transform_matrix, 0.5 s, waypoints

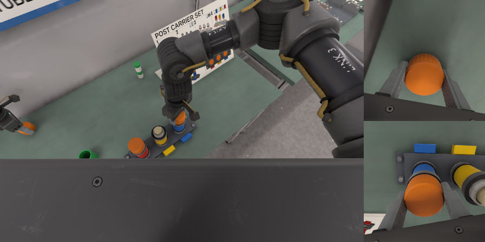R 396 15 139, 0 0 -100, -80 60 0, 53. L 396 711 19, 0 0 -100, -60 -80 0, 53. Base. Camera 110 0 724, 41 0 -91, 0 -100 0
right matrix: -0.603 -0.798 -0.003 0.396 -0.798 0.603 0.001 0.015 0.001 0.003 -1.000 0.139; gripper: 0.053
left matrix: 0.800 -0.600 -0.003 0.396 -0.600 -0.800 0.003 0.711 -0.005 -0.001 -1.000 0.019; gripper: 0.053
base: 0.000 0.000 0.000

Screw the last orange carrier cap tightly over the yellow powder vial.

right matrix: -0.621 -0.784 -0.003 0.396 -0.784 0.621 0.001 0.015 0.001 0.003 -1.000 0.140; gripper: 0.065
left matrix: 0.799 -0.601 -0.002 0.396 -0.601 -0.799 0.005 0.710 -0.005 -0.002 -1.000 0.019; gripper: 0.043
base: 0.000 0.000 -0.001
